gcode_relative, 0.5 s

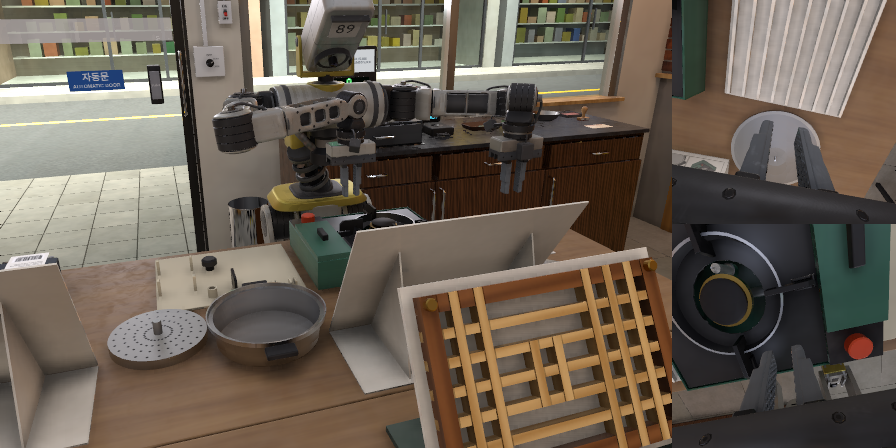R 269 -10 153, 0 0 -100, 0 -100 0, 18. L 432 334 174, -1 0 -100, 1 100 0, 24. Base. Camera 1477 -443 564, -89 29 -36, 31 95 -1

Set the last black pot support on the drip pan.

T1 G91 G1 X39.1 Y-90.2 Z0.0 A-0.1 B0.0 C-0.2 S17.6
